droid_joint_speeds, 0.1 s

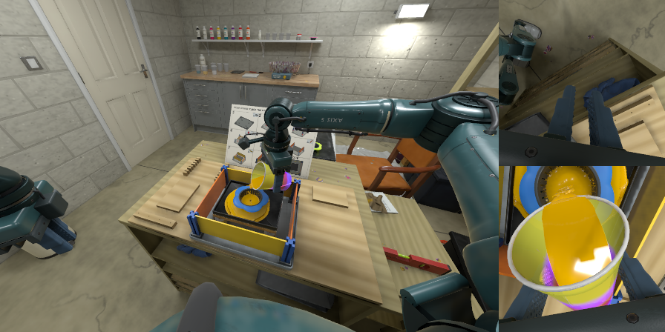R joints 102 41 -101 101 -82 85 -31, 466 -173 180, 0 -1 -100, 100 0 0, 67. L joints 86 74 -77 122 -86 99 -26, 365 310 200, 0 0 -100, 96 26 -1, 16. Torso joints 410. Base. Head -13 38. Camera 114 -19 531, 77 -18 -62, -22 -97 0

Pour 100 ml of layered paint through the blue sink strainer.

[-0.09, 0.24, 0.13, 0.04, 0.12, -0.20, -0.18, 0.44, 0.01, -0.01, 0.00, 0.01, 0.00, 0.01, 0.02, 0.85, 0.000, 0.000, 0.000, 0.00, 0.00, 0.00]
